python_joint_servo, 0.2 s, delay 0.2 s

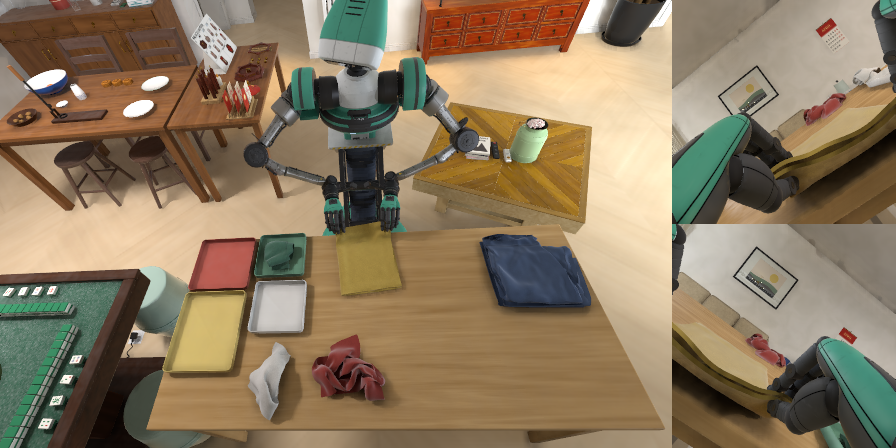R joints 60 47 -119 117 -51 -82 119, 420 -97 53, 72 10 -68, 68 10 73, 0, tips 17 32 125, 25 46 124, 3 48 126, -13 47 122, -28 49 110. L joints 29 48 -86 116 -62 -67 107, 416 78 48, 72 -11 -69, -68 10 -73, 2, tips 15 -32 124, 22 -48 125, 3 -49 126, -13 -47 122, -28 -49 109. Torso joints 289. Base. Camera 1206 -13 1108, -61 -8 -79, -1 100 -9
right.servo_j([1.041, 0.819, -2.071, 2.048, -0.891, -1.426, 2.077])
right.gripper.move(0.000)
right.move_thumb(0.017, 0.032, 0.125)
right.move_index(0.025, 0.046, 0.124)
right.move_middle(0.003, 0.048, 0.126)
right.move_ring(-0.013, 0.047, 0.122)
right.move_little(-0.028, 0.049, 0.110)
left.servo_j([0.504, 0.837, -1.494, 2.026, -1.076, -1.176, 1.868])
left.gripper.move(0.002)
left.move_thumb(0.015, -0.032, 0.124)
left.move_index(0.022, -0.048, 0.125)
left.move_middle(0.003, -0.049, 0.126)
left.move_ring(-0.013, -0.047, 0.122)
left.move_little(-0.028, -0.049, 0.109)
torso.move(0.289)
base.move(0.000, 0.000, 0.000)

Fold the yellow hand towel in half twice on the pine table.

right.servo_j([1.097, 0.839, -2.062, 2.105, -0.797, -1.401, 2.037])
right.move_thumb(0.018, 0.057, 0.116)
right.move_index(0.020, 0.036, 0.120)
right.move_middle(0.004, 0.041, 0.122)
right.move_little(-0.028, 0.050, 0.110)
left.servo_j([0.526, 0.846, -1.463, 2.082, -0.974, -1.174, 1.786])
left.gripper.move(0.000)
left.move_thumb(0.017, -0.053, 0.116)
left.move_index(0.019, -0.035, 0.119)
left.move_middle(0.005, -0.041, 0.122)
